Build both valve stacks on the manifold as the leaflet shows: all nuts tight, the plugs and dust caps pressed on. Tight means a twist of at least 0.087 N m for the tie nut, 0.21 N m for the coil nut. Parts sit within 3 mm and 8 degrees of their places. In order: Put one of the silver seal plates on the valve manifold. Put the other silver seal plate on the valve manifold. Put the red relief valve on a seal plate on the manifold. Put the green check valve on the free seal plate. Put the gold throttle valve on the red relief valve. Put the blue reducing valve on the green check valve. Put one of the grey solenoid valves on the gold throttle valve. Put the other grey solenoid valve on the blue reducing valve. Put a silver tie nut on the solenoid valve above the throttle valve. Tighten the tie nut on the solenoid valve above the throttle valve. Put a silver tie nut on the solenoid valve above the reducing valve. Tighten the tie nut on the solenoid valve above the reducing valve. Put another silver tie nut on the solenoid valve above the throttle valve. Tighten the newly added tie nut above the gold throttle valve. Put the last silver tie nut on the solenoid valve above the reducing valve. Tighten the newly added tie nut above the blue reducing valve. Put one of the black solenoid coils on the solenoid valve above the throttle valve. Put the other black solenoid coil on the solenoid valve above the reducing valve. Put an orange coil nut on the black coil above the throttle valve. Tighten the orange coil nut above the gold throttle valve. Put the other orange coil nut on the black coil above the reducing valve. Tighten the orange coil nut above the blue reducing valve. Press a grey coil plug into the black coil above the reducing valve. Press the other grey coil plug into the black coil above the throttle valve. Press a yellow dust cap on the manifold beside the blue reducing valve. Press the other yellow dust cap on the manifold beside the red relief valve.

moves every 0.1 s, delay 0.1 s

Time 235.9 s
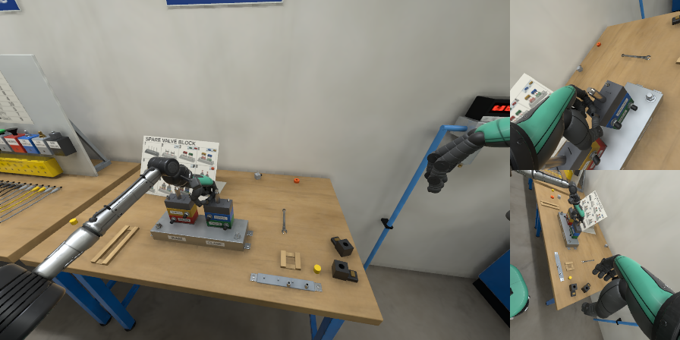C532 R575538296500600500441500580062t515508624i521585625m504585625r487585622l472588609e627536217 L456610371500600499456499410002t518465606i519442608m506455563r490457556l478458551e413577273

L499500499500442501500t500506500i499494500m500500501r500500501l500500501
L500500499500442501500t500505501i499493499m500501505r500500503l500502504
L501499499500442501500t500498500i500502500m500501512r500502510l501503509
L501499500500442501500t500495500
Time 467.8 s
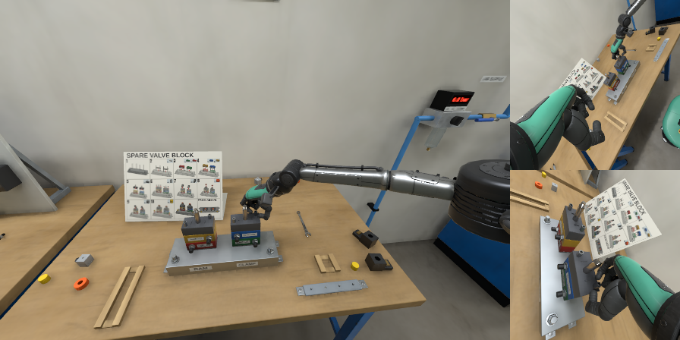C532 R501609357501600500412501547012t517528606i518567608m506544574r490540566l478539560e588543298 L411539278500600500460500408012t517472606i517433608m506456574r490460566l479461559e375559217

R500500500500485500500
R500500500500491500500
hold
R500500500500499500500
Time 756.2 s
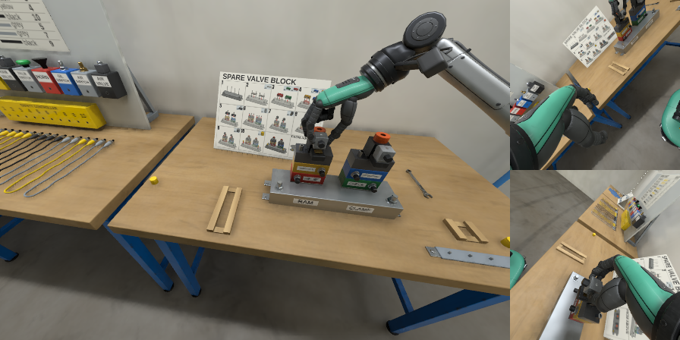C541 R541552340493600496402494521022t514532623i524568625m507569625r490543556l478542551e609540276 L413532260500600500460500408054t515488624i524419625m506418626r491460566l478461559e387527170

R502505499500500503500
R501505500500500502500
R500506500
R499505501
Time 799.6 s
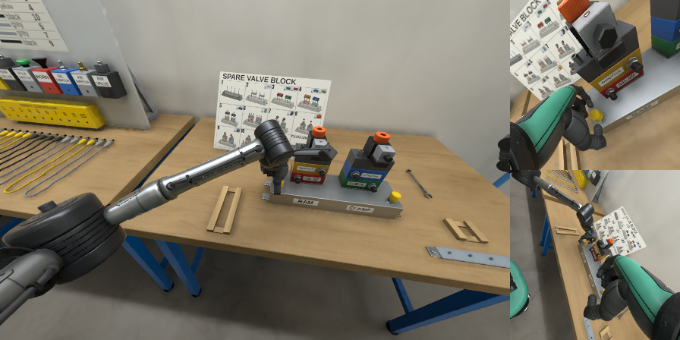C541 R578532279500600500441500581023t517521606i517573607m506543574r490540566l478539560e617520190 L519591341504600497486498401023t517479607i517427608m506456573r490458563l478461557e437560282

Ll501500502
Ll500500502
L499494499r500501501
L499483499
L499470496
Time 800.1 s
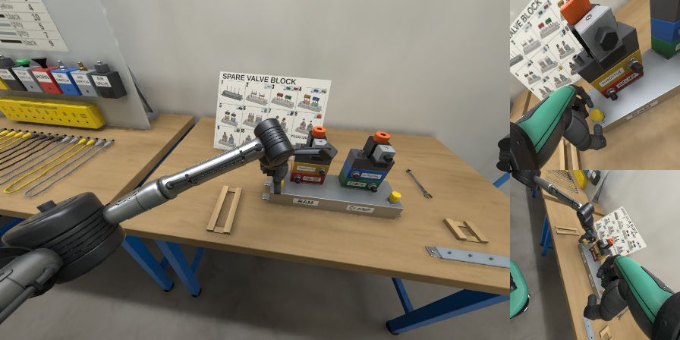C541 R578532279500600500441500581023t517521606i517573607m506543574r490540566l478539560e617520189 L518588340504600497486498401023t517479607i517427608m506457574r490460566l479461559e437559282

L499459489
L498452480
L497449473e495473506
L496449469500501501500e489457507
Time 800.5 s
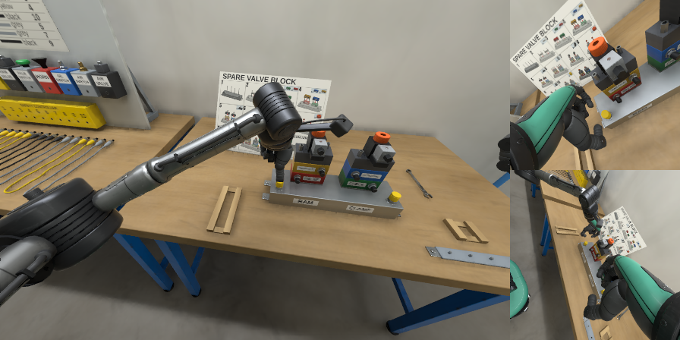C541 R578532279500600500441500581023t517521606i517573607m506543574r490540566l478539560e617520190 L518570333505600497486498401023t517479607i517427608m506456574r490460566l479461559e436552284

L496449468e485443505
L496449467e486438501
L496449467e488438496
L496454470e491444492
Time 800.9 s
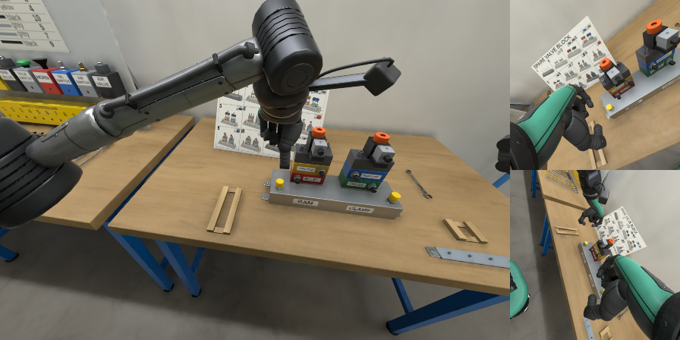C541 R578533279500600500441500581023t517521606i517573607m506543574r490540566l478539560e617520190 L516552322504600498485499401023t517479607i517427608m506456574r490460566l479461559e431534286

L497459474e494450489
L497469480e496464490
L499479486e499480494
L499489493e501490497
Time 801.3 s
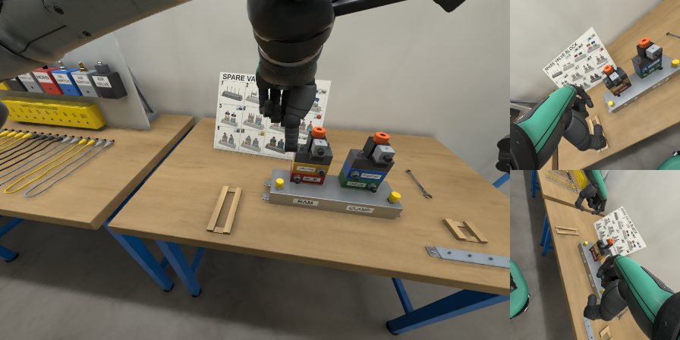C541 R578533279500600500441500581023t517521606i517573607m506543574r490540566l478539560e617520190 L515536311504600498485498401023t517479607i517427608m506456574r490460566l479461559e428513281

L500495498e500497499
hold
hold
hold
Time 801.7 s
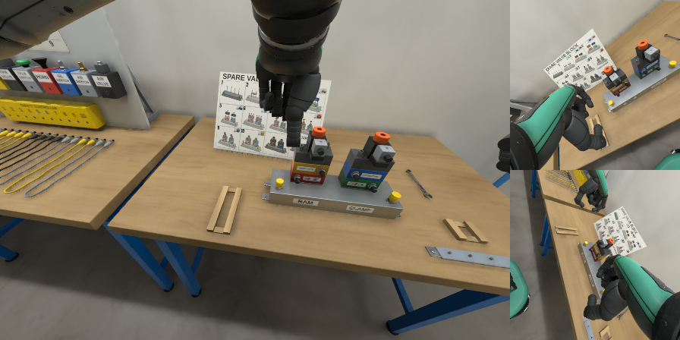C541 R578532279500600500441500581023t517521606i517573607m506543574r490540566l478539560e617520190 L515534311504600497485498401023t517479607i517427608m506456574r490460566l479461559e428512281

hold
hold
hold
hold
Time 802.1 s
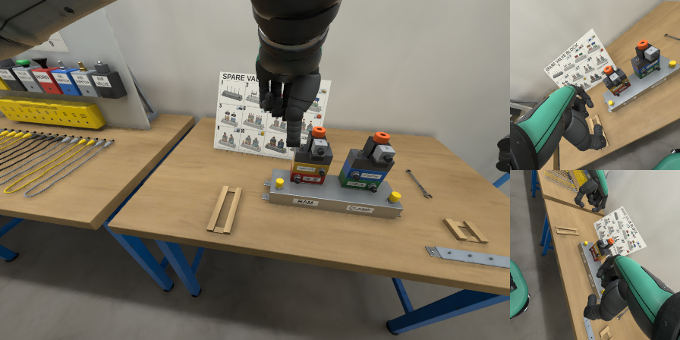C541 R578532279500600500441500581023t517521606i517573607m506543574r490540566l478539560e617520190 L515534311504600497485498401023t517479607i517427608m506456574r490460566l479461559e428512281

hold
hold
hold
hold
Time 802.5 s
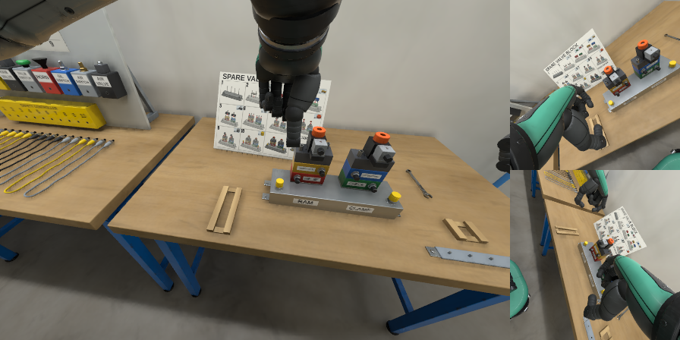C541 R578532279500600500441500581023t517521606i517573607m506543574r490540566l478539560e617520190 L515534311504600497485498401023t517479607i517427608m506456574r490460566l479461559e428512281

done
